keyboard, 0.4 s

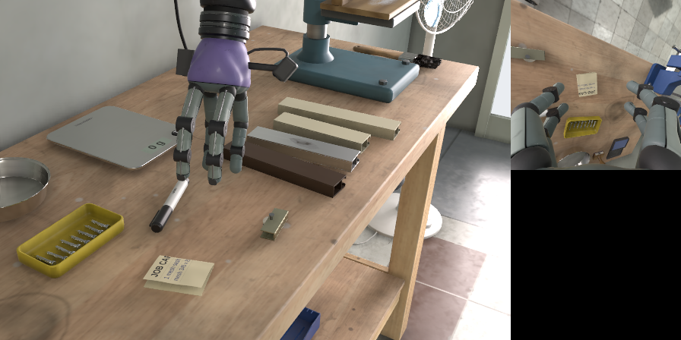R -49 358 618, -9 91 -40, -19 -41 -89, 92, tips 18 -54 147, 18 54 147, -18 54 147, -18 -53 147. Camera 1390, 1 51 86, 100 -1 0

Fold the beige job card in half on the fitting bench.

> d1 r2 z34 thumb 0 -11 0 index 0 13 -1 middle 0 13 -1 ring 0 -13 -1
